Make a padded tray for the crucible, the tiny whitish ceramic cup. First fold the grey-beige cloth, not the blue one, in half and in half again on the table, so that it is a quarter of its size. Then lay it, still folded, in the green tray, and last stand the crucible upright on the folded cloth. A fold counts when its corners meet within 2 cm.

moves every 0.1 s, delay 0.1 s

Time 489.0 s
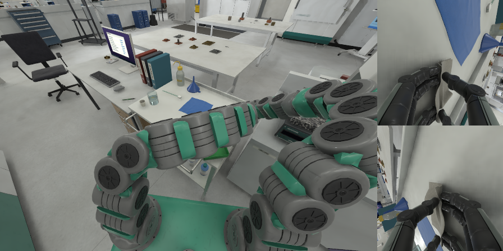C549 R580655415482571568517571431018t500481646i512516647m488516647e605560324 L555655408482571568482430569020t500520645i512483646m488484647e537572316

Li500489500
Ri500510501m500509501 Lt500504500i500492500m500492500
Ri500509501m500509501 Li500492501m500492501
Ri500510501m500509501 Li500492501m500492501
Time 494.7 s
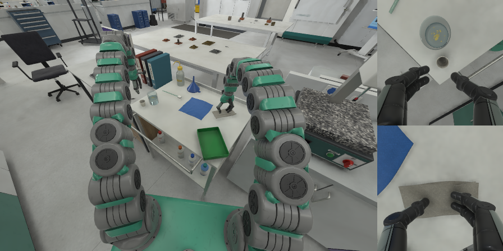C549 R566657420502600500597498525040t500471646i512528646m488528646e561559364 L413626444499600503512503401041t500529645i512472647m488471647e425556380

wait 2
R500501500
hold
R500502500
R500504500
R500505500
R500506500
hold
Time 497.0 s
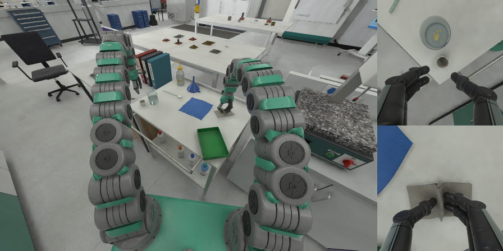C549 R566657420502600500597498525009t500487645i512513646m488513646e561559364 L413626444499600503512503401041t500529645i512472647m488471647e425556380

Rt500503501i500496501m500496501
Rt500503501
Rt500504501i500496501m500496501
Rt500505500i500495500m500495500
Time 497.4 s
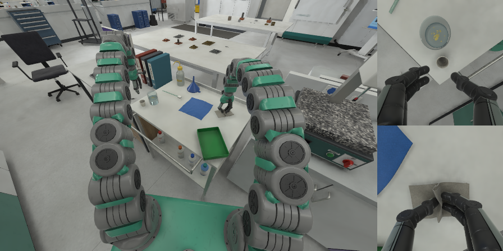C549 R566657420502600500597498525001t500491646i512509647m488509647e561559364 L413626444499600503512503401041t500529645i512472647m488471647e425556380

Rt500505500i500495500m500495500
R500505499t500500499i500494500m500494500
Rt500505498i500496499m500497499
R500505499t500509496i500493497m500494497
Rt500513495i500492496m500493496
hold
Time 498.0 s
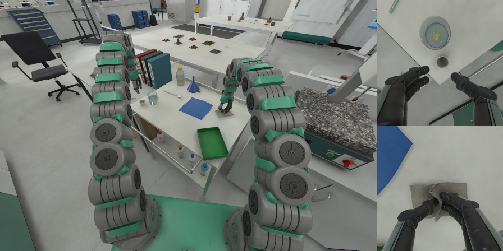C549 R566657420502600500597498525000t500491646i512506647m488507647e561559364 L413626444499600503512503401041t500529645i512472647m488471647e425556380

hold
hold
R499496500500502500500
R498491499500504501500
R496482499500506502500
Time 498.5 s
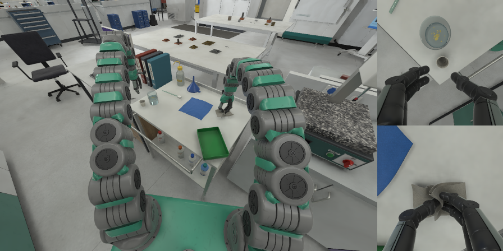C549 R565655420501600500597499523000t500492646i512506647m488507646e561557363 L413626444499600503512503401041t500529645i512472647m488471647e425556380

R496475499500507502500
R495471499499508503500
R497472500499509505500
R501477500499508510500
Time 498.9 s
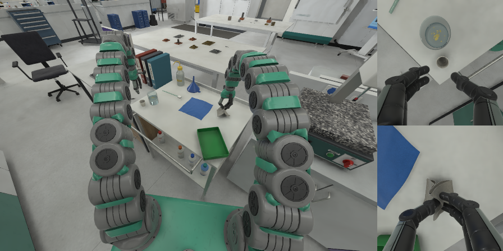C549 R563644419497600500599503511000t500493646i512506647m488507646e563552361 L413626444499600503512503401041t500529645i512472647m488471647e425556380

R506483500498507514500
R511494501498504517500
R513504500498502519500
R515512500499501520500
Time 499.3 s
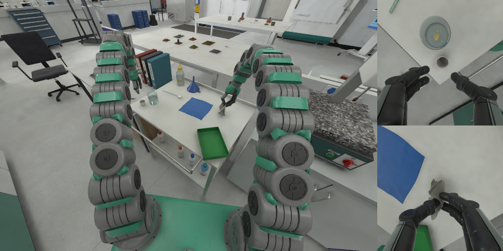C549 R566641419474597499596526504000t500493646i512506647m488507646e577553361 L413626444499600503512503401041t500529645i512472647m488471647e425555380

R516514501499500520500
R517517502499500520500
R517520501499500520500
R518523501499500519500
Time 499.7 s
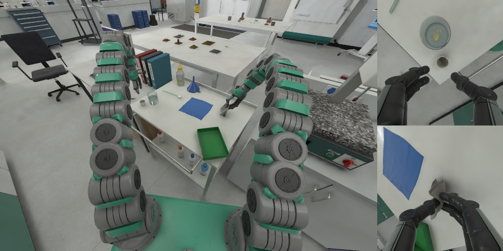C549 R573648420448585498585552504000t500493646i512506647m488507646e596566364 L413626444499600503512503401041t500529645i512472647m488471647e425555380

R519522501499500517500
R517519502500500512500
R513514500500500507500
R507506500
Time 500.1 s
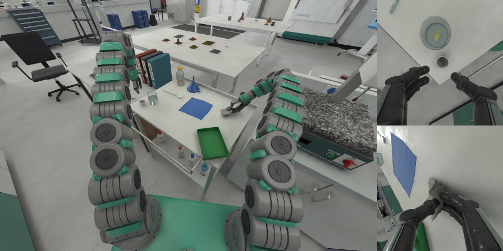C549 R578654420434575497575566504000t500493646i512506647m488507646e605580366 L413626444499600503512503401041t500529645i512472647m488471647e425555380

hold
R500500500
hold
Ri500493497
R500499500t500504497i500499498m500499499
R500498500t500490499i500511499m500511500
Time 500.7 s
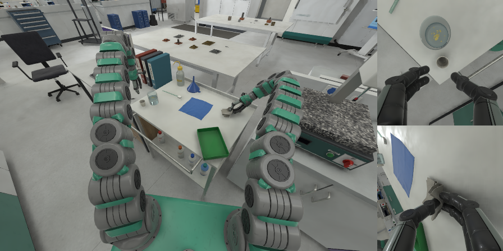C549 R580655420433574497574567503000t500493646i512507647m488507646e607583366 L413626444499600503512503401041t500529645i512472647m488471647e425556380

R500496500t500480500i500520500m500519500e504494499
R500495500t500479501i500520501m500519501e505492499
R504495499
R508495501 L500500500
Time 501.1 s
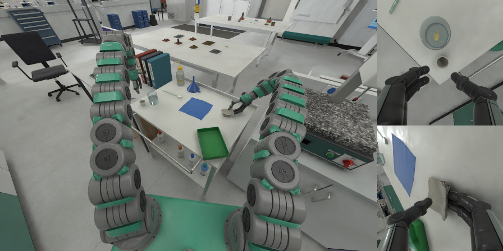C549 R580653420433574497574567503036t500472646i512526647m488526647e609581366 L413626444499600503513503401041t500529645i512472647m488471647e425556380

R511494501500500496500i500502500m500502500
R512492501500500492500 L500500500
R508485501501500485500
R505479500501500478500
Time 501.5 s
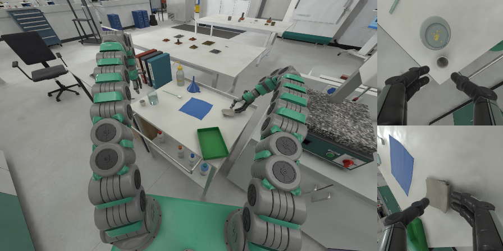C549 R585650420442581497581558503040t500471646i512528647m488528647e607575365 L413626444499600503512503401041t500529645i512472647m488471647e425556380

R497478500501500474500 L500500500
R491485500502500473500 L501500500
R482493500502500473500
R477499499501499474500
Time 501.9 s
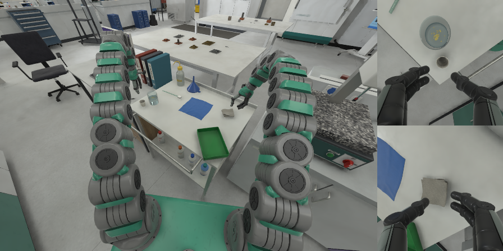C549 R582644420475597499597525504040t500470646i512528647m488528647e587557362 L413626444499600503512503401041t500529645i512472647m488471647e425556380

R479503499501499478500
R484502500501500483500
R491501499501501490500
R496501499500500496500
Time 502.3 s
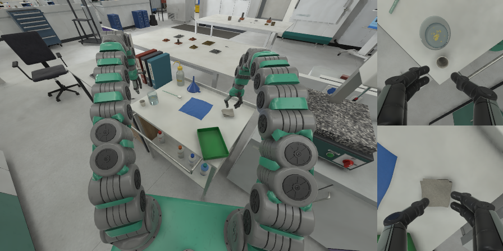C549 R576645420500600500600500504040t500470646i512528647m488528647e569553361 L413626444499600503512503401041t500529645i512472647m488471647e425556380

hold
hold
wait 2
R502507499500504500500
R505513498500508501500
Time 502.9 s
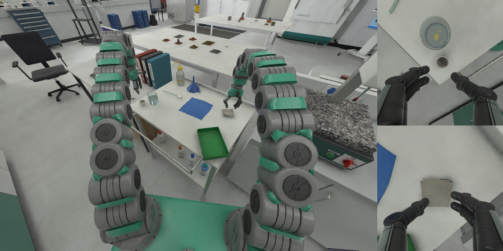C549 R576645420500600500600500504040t500470646i512528647m488528647e569553361 L413626444499600503512503401041t500529645i512472647m488471647e425555380

R506517497500510501500
R505517496501509500500
R504517497501506500500
R503515499500504500500
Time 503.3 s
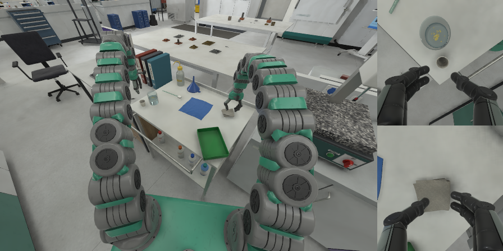C549 R578652418500600500600500491040t500470646i512528647m488528647e571556362 L413626444499600503512503401041t500529645i512472647m488471647e425555380

R501513499
R500509499500501500500
R500505499
R500503500
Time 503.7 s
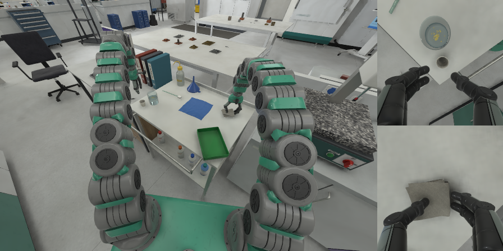C549 R579657418500600500599500489040t500470646i512528647m488528647e571558363 L413626444499600503512503401041t500529645i512472647m488471647e425555380

Rt500501500
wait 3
R500504499
hold
hold
R500505500
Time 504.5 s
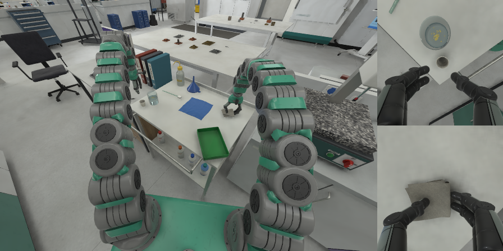C549 R579657418499600501599501488039t500471645i512528647m488528647e572558362 L413626444499600503512503401041t500529645i512472647m488471647e426555380

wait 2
R501504499
hold
R500505500t500504501i500494500m500494500
R498505500
R497505500t500504500i500494500
R497505500t500499500i500494500m500494500
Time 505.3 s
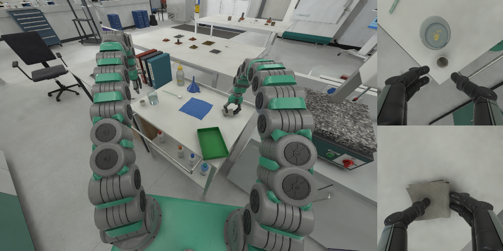C549 R578657419498600501599502489032t500474645i512524647m488523647e571558363 L413626444499600503512503401041t500529645i512472647m488471647e426555380

R497505500i500494500m500494500
R497505500i500494500m500494500
R496504500i500494500m500494500
R495504500i500494500m500494500
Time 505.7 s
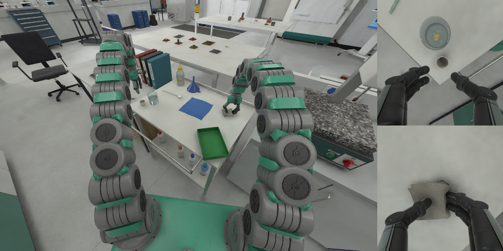C549 R577657419499600501599501488024t500476644i512517647m488517647e570558363 L413626444499600503512503401041t500529645i512472647m488471647e425555380

R495505500i500494500m500494500
R495505500i500494500m500494500
R495505500i500494500m500494500
R495504499i500494500m500494500
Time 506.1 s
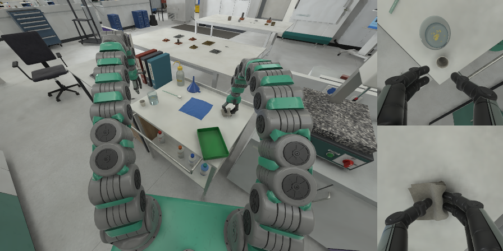C549 R575657419499600501599501488017t500476644i512511647m488511647e569559363 L413626444499600503512503401041t500529645i512472647m488471647e425555380

R496504499i500494500m500494500
R496505500i500494500m500494500
R497505500i500494500m500494500
Rt500499501i500498499m500498499
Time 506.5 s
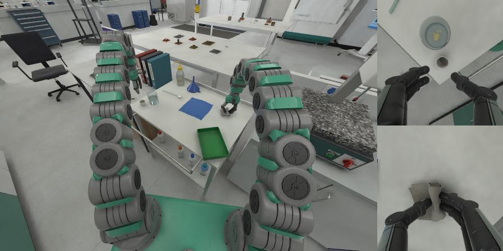C549 R574657419499600501599501488010t500476644i512504647m488504647e568558363 L413626444499600503512503401041t500529645i512472647m488471647e426555380

Rt500503500i500496498m500496498
Rt500507499i500495497m500494497
Ri500495497m500494497
hold
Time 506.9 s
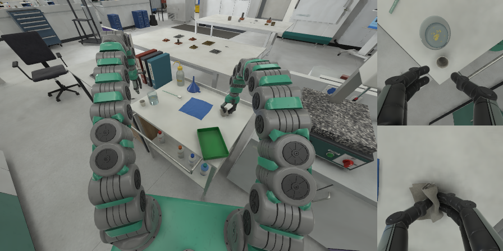C549 R573657419499600501599501488005t500479644i512500645m488501646e568559363 L413626444499600503512503401041t500529645i512472647m488471647e425555380

L500500500
Rt500505499i500497499
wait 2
R500492500500500501500
R501481500500500503500
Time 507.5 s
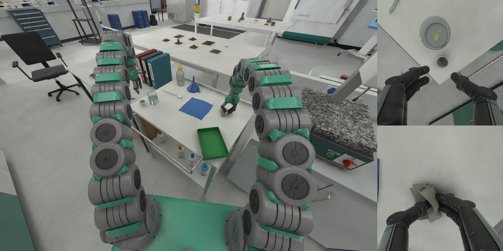C549 R573658419499600501599501488003t500479643i512499645m488501645e568559363 L413626444499600503512503401041t500529645i512472647m488471647e426555380

R501466500500500506500
R500456497500498508500t500504499i500497499m500496498
R495454490500492507500
R488458479499484505500
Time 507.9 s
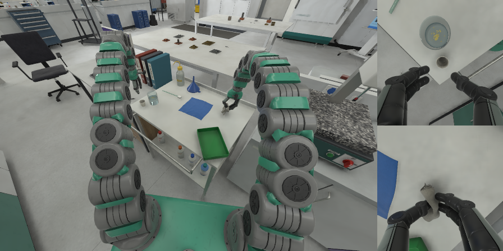C549 R573643418490599501599510491001t500480644i512498645m488500645e573549358 L413626444499600503512503401041t500529645i512472647m488471647e425555380

R483468471499478503500t500505499m500496499
R480478465498474502500
R479487462497471500500
R479490462498471499500i500497499m500495498
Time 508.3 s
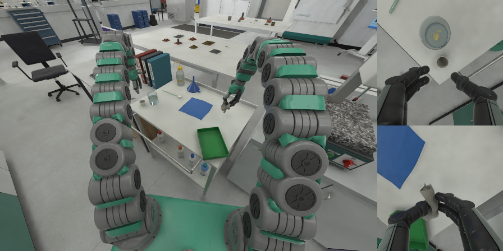C549 R567632407486599497598514517001t500481644i512498645m488499645e569540351 L413626444499600503512503401041t500529645i512472647m488471647e425555380

R479494462497471500500t500505499i500496499
R480496461497471500500
R479496462497471500500
R479499462496472500500t500506498m500495498
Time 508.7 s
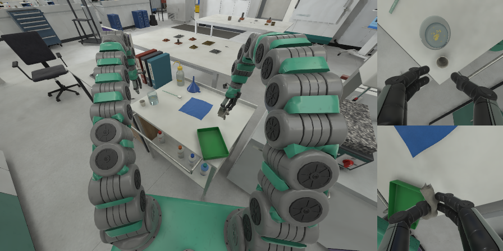C549 R557629389491599489580514559000t500481644i512498645m488499645e558532339 L413626444499600503512503401041t500529645i512472647m488471647e425555380

R479499463496472500500i500495498
R479500462495471501500
R479500463495471502500
R479500463495471502500i500496498
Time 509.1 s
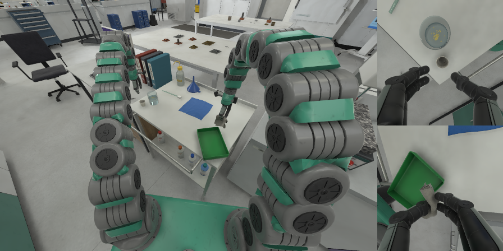C549 R549629375496598482555517582000t500481644i512498645m488498646e552528333 L413626444499600503512503401041t500529645i512472647m488471647e425555380

R479501462494472502500
R478501463494472503500
R479503462493472504500
R480505464494474504500
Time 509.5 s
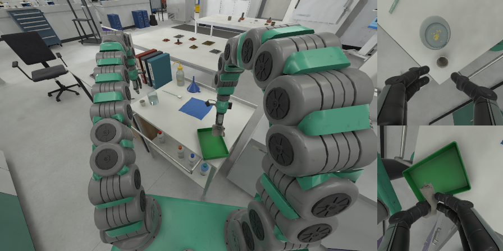C549 R539629358502597474513526596000t500481644i512497646m488498646e542525324 L413626444499600503512503401041t500529645i512472647m488471647e425555380

R485509474495481503500
R492512485497488502500
R497510493
hold
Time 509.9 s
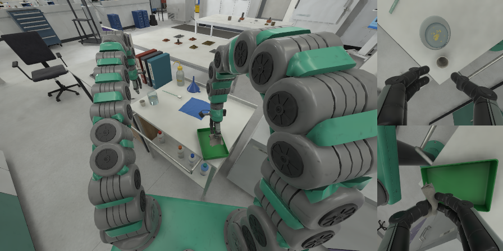C549 R534634348505595470489531594000t500481644i512497645m488498645e539526322 L413626444499600503512503401041t500529645i512472647m488471647e425555380

hold
hold
R499505502497500500500
R499511503495500500500
